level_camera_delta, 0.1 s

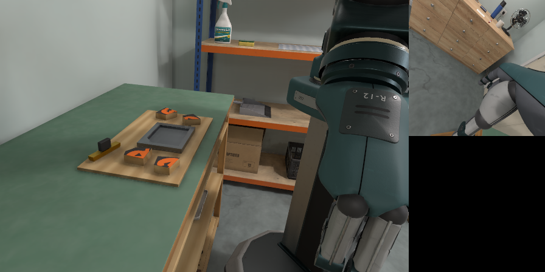R 118 179 159, 0 100 1, -42 2 -91, 70, tips 15 -11 123, 16 104 124, 6 44 74. Base. Camera 378, 2 42 90, 100 -5 0

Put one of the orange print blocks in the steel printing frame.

R480516526515489504483t500513501i500488501m500500500 B500500500
